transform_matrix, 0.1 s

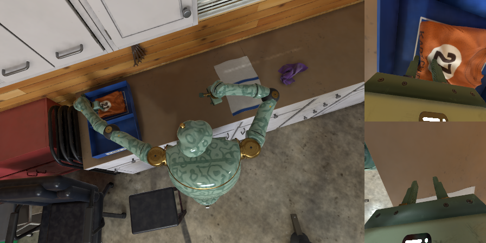R 440 -89 134, 18 17 -97, 93 29 23, 39. L 512 711 32, 24 -1 -97, 20 -98 6, 32. Base. Camera -69 7 1246, 32 8 -94, -7 -99 -11
right matrix: -0.317 0.930 0.185 0.440 0.943 0.288 0.169 -0.089 0.104 0.228 -0.968 0.134; gripper: 0.039
left matrix: 0.950 0.204 0.237 0.512 0.212 -0.977 -0.007 0.711 0.230 0.057 -0.971 0.032; gripper: 0.032
base: 0.000 0.000 0.000

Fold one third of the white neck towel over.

left matrix: 0.951 0.203 0.235 0.512 0.209 -0.978 0.001 0.714 0.230 0.049 -0.972 0.033; gripper: 0.040
